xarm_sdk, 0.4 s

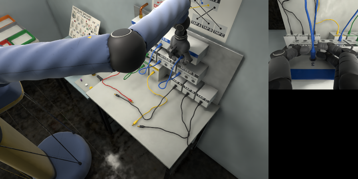R 924 -497 1164, 12 0 -99, -3 100 0, 19, tips 0 -22 159, 15 20 160, -15 20 160. Base. Camera 254 -969 1961, 35 49 -80, 76 -64 -6
arm.set_servo_cartesian([923.8, -497.1, 1163.6, -179.9, 6.7, -178.0])
arm.set_gripper_position(105)
arm.move_thumb(0.0, -21.5, 158.6)
arm.move_index(15.2, 19.6, 160.1)
arm.move_middle(-15.2, 20.0, 160.1)
base.move(0.0, 0.0, 0.0)

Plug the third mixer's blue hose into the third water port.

arm.set_servo_cartesian([924.8, -497.1, 1161.5, -180.0, 6.7, -178.3])
arm.set_gripper_position(50)
arm.move_thumb(0.0, -15.5, 158.6)
arm.move_index(15.2, 14.6, 160.1)
arm.move_middle(-15.2, 15.0, 160.1)
